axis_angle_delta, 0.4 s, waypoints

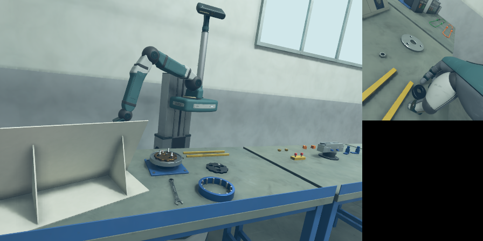R 41 -571 16, 14 -6 -99, -27 -96 2, 30, tips 15 15 125, 15 76 126, 6 44 74. Base. Camera 1010 -874 404, -75 63 -18, 63 77 10

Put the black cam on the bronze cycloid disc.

position: 0.2 0.1 0.0; rotation: 0.01 0.60 0.80 34.5; gripper: 2.7; thumb: -0.1 0.2 0.0; index: 0.0 0.0 0.0; middle: 0.0 0.0 0.0
base: 0.0 0.0 0.0
